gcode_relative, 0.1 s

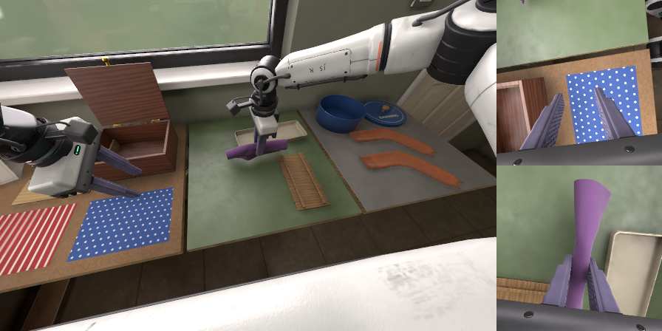R 537 -120 77, 9 1 -100, 99 6 9, 23. L 410 229 152, 21 -17 -96, -98 -3 -21, 50. Base. Head -10 52. Camera 144 -13 501, 61 -11 -79, -17 -98 0

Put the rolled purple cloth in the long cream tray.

T1 G91 G1 X3.2 Y-8.3 Z-0.8 A0.0 B-0.2 C0.3 S20.9
